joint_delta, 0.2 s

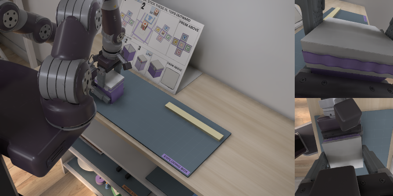R joints -16 56 11 95 32 16 -95, 457 -39 905, 2 16 -99, 99 -15 0, 83. L joints -5 94 26 33 -102 -74 -152, 456 -58 829, -14 -93 -34, -99 15 1, 77. Torso joints 834. Base. Camera -425 -655 1816, 64 33 -69, 47 -88 1

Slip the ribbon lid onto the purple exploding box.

R470535447505301513722490 L500500500500500500500491 B500500500
